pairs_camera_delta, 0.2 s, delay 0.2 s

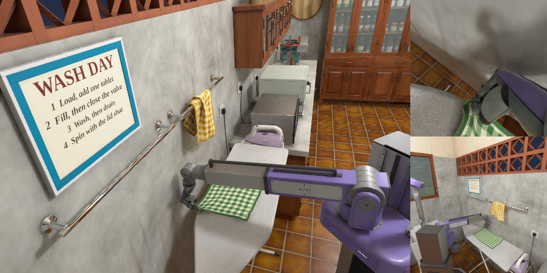R -55 376 1405, 56 80 22, -74 38 55, 0, tips 16 33 120, 22 44 117, 5 41 120, -8 29 71, -16 30 62. Camera 1879, -9 -87 -48

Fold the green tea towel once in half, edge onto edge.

position x=+5 y=+2 z=-2 rotation rx=+0.0 ry=+0.0 rz=+0.1 thumb thumb_x=+7 thumb_y=+43 thumb_z=-27 index index_x=-6 index_y=-15 index_z=-9 middle middle_x=-3 middle_y=-16 middle_z=-12 ring ring_x=+0 ring_y=-2 ring_z=-6 little little_x=+1 little_y=+1 little_z=-4
